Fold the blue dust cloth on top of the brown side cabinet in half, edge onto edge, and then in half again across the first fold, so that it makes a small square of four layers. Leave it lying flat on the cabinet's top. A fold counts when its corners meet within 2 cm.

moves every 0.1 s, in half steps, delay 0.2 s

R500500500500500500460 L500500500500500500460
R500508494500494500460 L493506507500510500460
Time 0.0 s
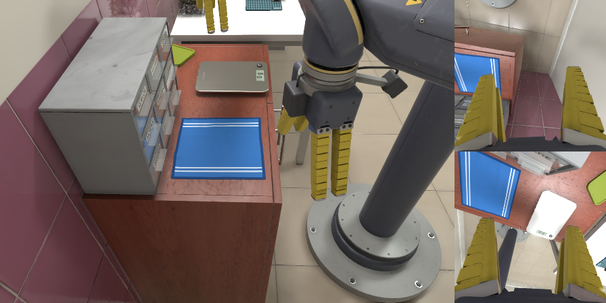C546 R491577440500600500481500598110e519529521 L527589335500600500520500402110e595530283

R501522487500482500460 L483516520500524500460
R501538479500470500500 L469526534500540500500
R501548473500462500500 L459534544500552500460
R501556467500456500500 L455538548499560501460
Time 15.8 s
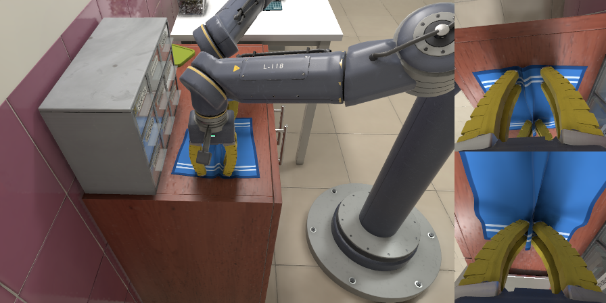C546 R493637415500600500400500505004e533572491 L489637375500600500400500505037e568553351

L501506499500500500490
hold
L501504499500500500490
L500504500500500500490
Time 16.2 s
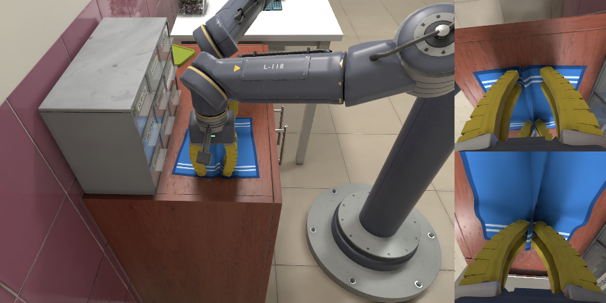C546 R493637415500600500400500505004e533572491 L489637375500600500400500505033e569553351

L500504500500500500490
hold
hold
hold
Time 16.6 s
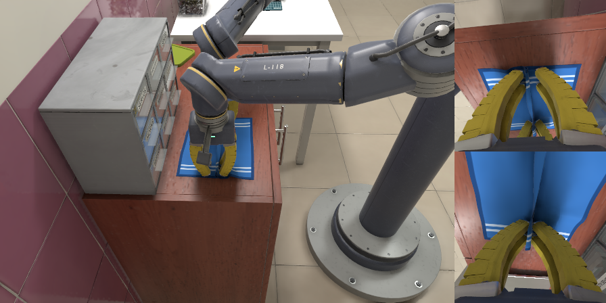C546 R493637415500600500400500505004e533572491 L489637375500600500400500505017e568553351

L501502499500500500492
L501504499500500500492
L500504500500500500495
L500504500500500500495
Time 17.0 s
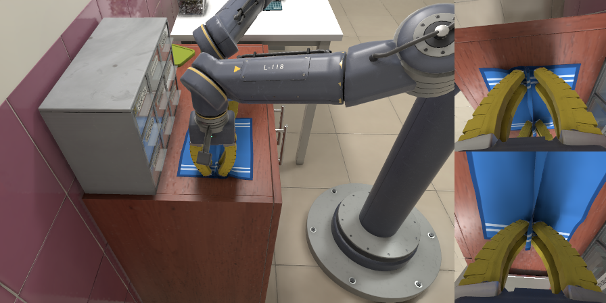C546 R493637415500600500400500505004e533572491 L489637375500600500400500505010e569553351

L500506500500500500495
hold
hold
hold
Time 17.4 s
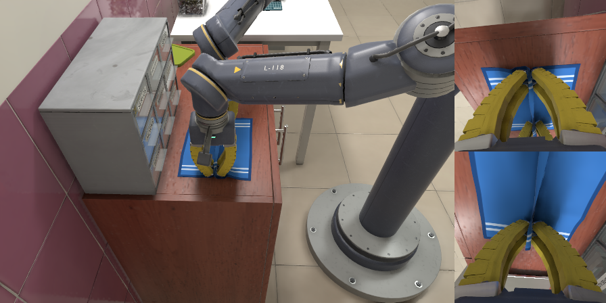C546 R493637415500600500400500505004e533572491 L489638375500600500400500505003e569553352

hold
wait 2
R500496500 L500496500
R500490500 L501490499
R500478500 L500478500
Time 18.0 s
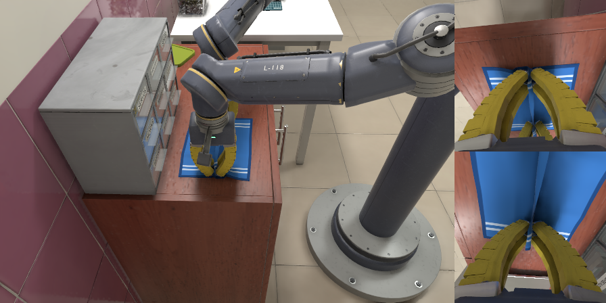C546 R493637415500600500400500505004e533572491 L489638375500600500400500505003e569553352

R497468500500500503500 L499466501500500503500
R493454501501500507500 L496452501501500507500
R492444500501500513500 L493444499501500513500
R487436499501500516500e489482511 L490438501501500516500e506488443
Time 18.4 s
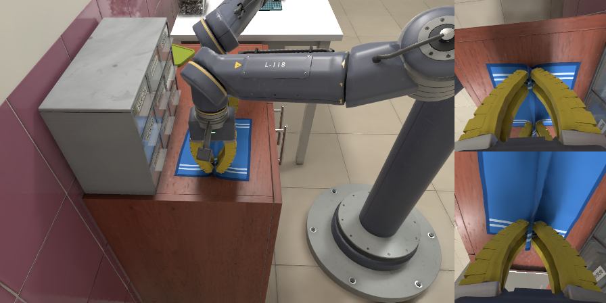C546 R493633415499600500400499505004e532570492 L489633376499600500400499506003e569553348

R484436501501500516500 L487438501501500516500
R482444501500500514500 L486444500503500514500
R482452501500500514500 L487452499501500513500
R484464501501500513500 L490464501500500511500
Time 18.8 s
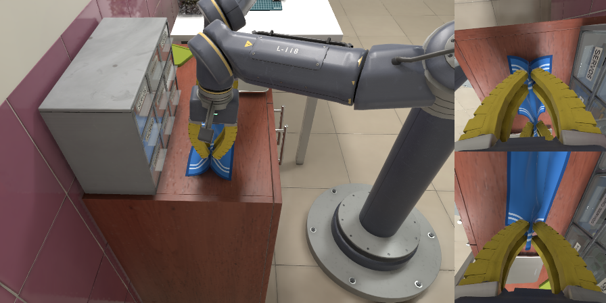C546 R490621415489599500401489505004e529566495 L487621376488599500401488505003e571552337

R489476500501500510500 L492476500500500508500
R494490500 L494488500501500504500
L497496500
hold
